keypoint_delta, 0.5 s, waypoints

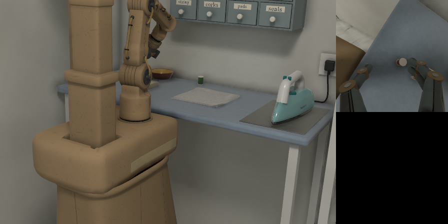R -120 366 1729, -53 82 23, 4 -24 97, 65, tips 0 -43 122, 10 36 123, -10 36 123. Camera 472, 1 30 95, 100 -3 0

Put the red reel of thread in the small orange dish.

R516524494446433604530471540t500505500i500491500m500491500
